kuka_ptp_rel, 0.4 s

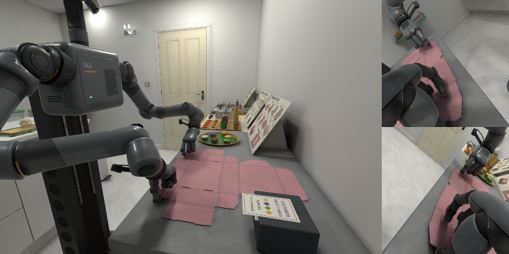R joints 7 52 -29 116 82 -64 -56, 424 -152 6, 0 10 -99, 2 99 10, 25, tips 17 17 109, 26 73 109, 6 44 75, -13 40 67. L joints 2 38 -17 113 75 -80 -63, 430 168 7, 0 -10 -100, 2 100 -10, 26, tips 17 -16 109, 26 -73 109, 6 -44 75, -13 -40 67. Torso joints 738. Base. Camera 638 -622 362, -23 94 -25, 97 23 -2

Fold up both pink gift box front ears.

R: PTP_REL {A1 1.07, A2 0.52, A3 0.64, A4 2.43, A5 0.06, A6 -1.12, A7 3.15}
R: GRIP(10.9)
R: SET_thumb({thumb_x 0.2, thumb_y 1.1, thumb_z 0.0})
L: PTP_REL {A1 0.83, A2 0.36, A3 0.44, A4 2.80, A5 0.32, A6 -1.32, A7 3.29}
L: GRIP(10.7)
L: SET_thumb({thumb_x -0.2, thumb_y -1.4, thumb_z -0.8})
